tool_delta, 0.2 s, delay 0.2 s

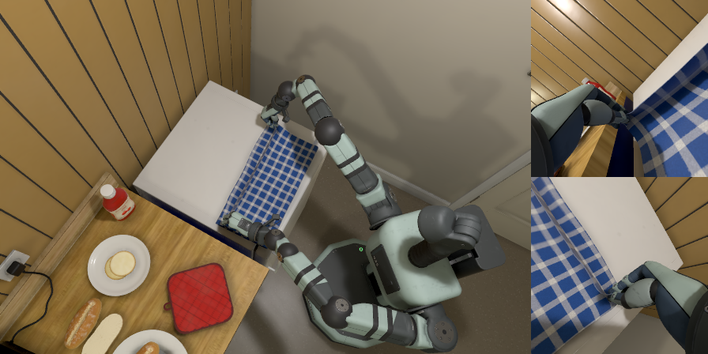R 92 1361 789, 31 93 -18, -93 34 17, 0, tips 11 32 105, 17 39 104, 2 38 105, -11 38 102. L -69 1355 412, -54 79 29, 71 61 -35, 0, tips 10 -36 105, 15 -44 106, 4 -40 107, -10 -38 102. Camera 1417, 4 92 39, 100 -5 0

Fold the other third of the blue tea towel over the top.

R500501501503500501501t504522491i499489495m501495497r500500500 L499500503500500500500t505476491i502514494m500508495
